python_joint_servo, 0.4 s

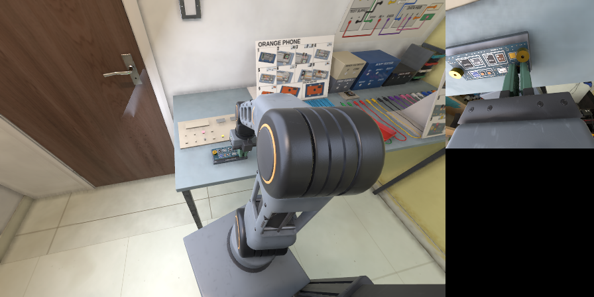R joints 24 -5 133 0 53 -9, 330 -121 38, 0 1 -100, -27 -96 -1, 7. Torso joints 372. Base. Head -27 51. Camera 8 131 545, 56 -29 -77, -46 -89 0
arm.servo_j([0.425, -0.094, 2.314, 0.006, 0.924, -0.160])
arm.gripper.move(0.007)
torso.move(0.372)
base.move(0.000, 0.000, 0.000)
head.move(-0.478, 0.882)

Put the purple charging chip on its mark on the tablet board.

arm.servo_j([0.425, -0.093, 2.315, 0.006, 0.922, -0.160])
arm.gripper.move(0.012)
head.move(-0.476, 0.880)
